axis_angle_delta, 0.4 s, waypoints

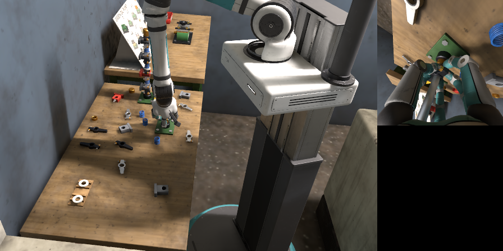R 296 -318 67, -16 -49 -86, 82 -55 16, 23, tips 0 -15 146, 23 -7 144, 10 12 147, -16 22 147, -25 -9 147. Base. Camera 596 873 937, -26 -76 -60, -96 28 6

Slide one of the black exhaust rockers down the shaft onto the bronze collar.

position: 0.0 0.0 -1.0; rotation: 0.47 0.79 0.39 0.1; gripper: 2.4; thumb: 0.0 -0.1 0.0; index: 0.0 0.1 0.0; middle: 0.1 0.0 0.0; ring: 0.0 0.1 0.0; little: -0.1 0.0 0.0
base: 0.0 0.0 0.0
